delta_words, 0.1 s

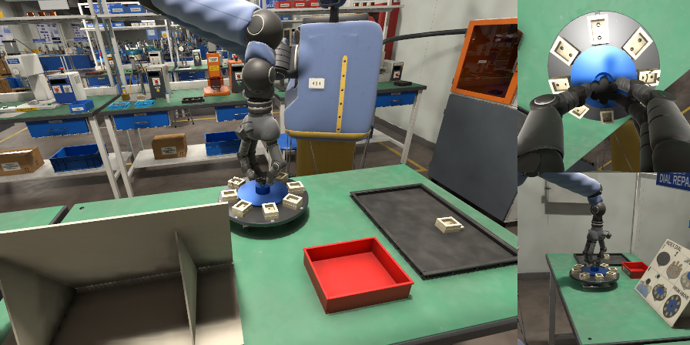R -4 349 667, 0 100 0, -72 0 69, 36, tips 0 -29 176, 15 29 178, -15 29 178. Camera 473, -2 46 89, 100 4 0

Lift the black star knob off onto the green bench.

R left 1 up 2 ccw 17 close 15t500527490i500479493m500480494
